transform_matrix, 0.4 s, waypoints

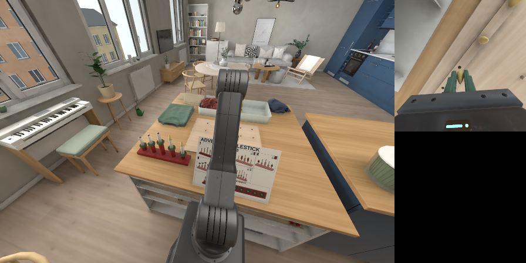R 602 -24 79, 0 0 -100, 73 69 0, 17. Base. Head 15 40. Camera -86 22 755, 74 19 -65, 25 -97 0
matrix: -0.687 0.726 0.002 0.602 0.726 0.687 0.003 -0.024 0.001 0.003 -1.000 0.079; gripper: 0.017
base: 0.000 0.000 0.000
head: 0.256 0.700

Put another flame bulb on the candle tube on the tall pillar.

matrix: -0.926 0.378 -0.006 0.567 0.378 0.926 -0.004 0.075 0.004 -0.006 -1.000 0.174; gripper: 0.009
head: 0.253 0.700
